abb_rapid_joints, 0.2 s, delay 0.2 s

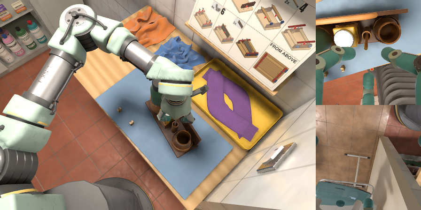R joints 93 76 -76 116 -130 132 83, 381 -409 283, 0 0 -100, 0 100 0, 142, tips 0 -82 147, 71 41 147, -71 41 147. L joints 102 51 -99 112 -120 102 -30, 479 256 236, 9 0 -100, 52 -85 4, 42, tips 0 29 146, 26 -15 147, -25 -14 146. Torso joints 430. Base. Camera 331 43 891, 14 38 -92, 93 -36 0
T_ROB_R: MoveAbsJ [92.6,76.0,-75.9,116.3,-130.2,131.9,83.2], vmax, fine, tool0;
T_ROB_R: g_MoveTo 142.1;
T_ROB_R: Set_thumb [0.0,-81.8,146.7];
T_ROB_R: Set_index [70.8,40.7,146.7];
T_ROB_R: Set_middle [-70.7,40.7,146.7];
T_ROB_L: MoveAbsJ [102.1,51.0,-99.2,111.9,-119.6,102.3,-29.6], vmax, fine, tool0;
T_ROB_L: g_MoveTo 42.5;
T_ROB_L: Set_thumb [0.0,29.4,146.5];
T_ROB_L: Set_index [25.5,-14.5,146.6];
T_ROB_L: Set_middle [-25.2,-14.4,146.3];
Set_torso [429.8];
Set_base [0.0,0.0,0.0];

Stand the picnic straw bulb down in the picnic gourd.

T_ROB_L: MoveAbsJ [108.5,50.0,-93.3,127.2,-114.9,110.2,-17.0], vmax, fine, tool0;
T_ROB_L: g_MoveTo 66.1;
T_ROB_L: Set_thumb [0.0,44.1,146.5];
T_ROB_L: Set_index [38.5,-22.4,146.7];
T_ROB_L: Set_middle [-38.4,-22.3,146.4];
